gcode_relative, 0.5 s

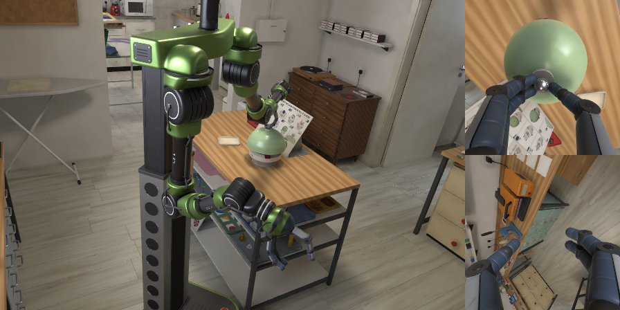R 503 -363 384, 61 -12 -78, -79 0 -62, 72, tips 0 -45 145, 12 44 147, -12 44 147. L 70 818 248, 7 1 -100, -97 -23 -7, 17, tips 0 18 146, 12 -16 147, -12 -17 147. Base. Camera 578 -1159 1093, -30 83 -47, 92 38 9

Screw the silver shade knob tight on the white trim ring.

T1 G91 G1 X-0.3 Y-0.1 Z0.1 A0.0 B0.0 C0.0 S71.9
T2 G91 G1 X0.2 Y1.5 Z0.0 A0.4 B-0.1 C-29.1 S0.0
T2 M100 (thumb) 0.0 -18.1 -9.5
T2 M100 (index) 0.0 16.1 -6.7
T2 M100 (middle) 0.0 16.0 -7.6
